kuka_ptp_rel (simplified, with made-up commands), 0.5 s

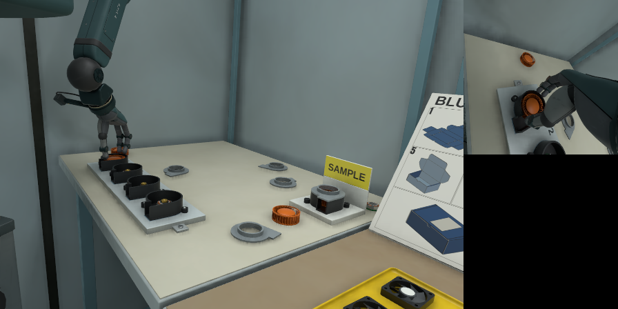R joints -2 76 132 -65 0, 378 29 55, 1 0 -100, 100 4 1, 57, tips 15 11 125, 24 83 125, 7 83 126. Torso joints 916. Base. Camera -354 -562 286, 92 31 -24, 33 -94 5

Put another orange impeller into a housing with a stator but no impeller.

PTP_REL {A1 -2.28, A2 -5.59, A3 0.35, A4 5.25, A5 0.01}
GRIP(69.0)
SET_thumb({thumb_x 0.0, thumb_y -6.2, thumb_z 0.0})
SET_index({index_x 0.0, index_y 6.6, index_z 0.0})
SET_middle({middle_x 0.0, middle_y 5.8, middle_z 0.0})
